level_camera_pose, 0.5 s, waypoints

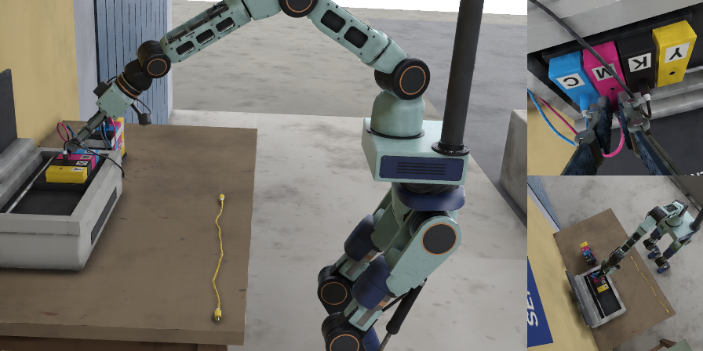R -422 565 1586, -67 74 1, -2 0 -100, 11. Base. Camera 737, 2 37 93, 100 -4 0
R395641647433574501498500400011 B500500500

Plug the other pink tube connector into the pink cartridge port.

R395643647433574501498500400000
